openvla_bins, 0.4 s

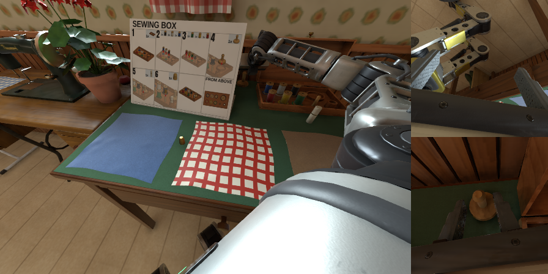R 192 -308 643, 2 -10 99, 100 2 -2, 40. L -360 254 49, 35 54 77, -37 -67 64, 110. Base. Head -35 46. Camera 1105, 0 -69 -72

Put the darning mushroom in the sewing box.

127 128 134 128 128 128 99 128 128 128 128 128 128 255 128 128 128 128 128
